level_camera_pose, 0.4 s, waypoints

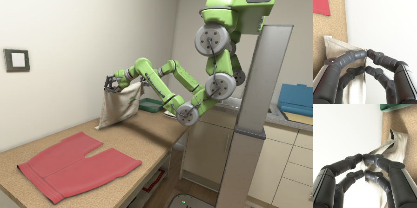R -76 190 1199, -74 54 40, 47 84 -27, 0, tips 18 -10 144, 18 4 142, -18 7 143, -18 -8 144. L -243 189 898, -74 54 40, -48 -84 26, 0, tips 19 9 144, 18 -5 142, -18 -7 143, -18 8 144. Base. Camera 466, 3 28 96, 100 -10 0
R481548550426554540547584473000t500500500i500500500m500500500r500500500 L439547474426554540452416526000t500500500i500500500m500500500r500500500 B500500500

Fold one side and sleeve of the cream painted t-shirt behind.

R492559544430560538551580468000t500527483i500466474m500464473r500539471 L450559469430560538447420528000t500472482i500534474m500536474r500462472
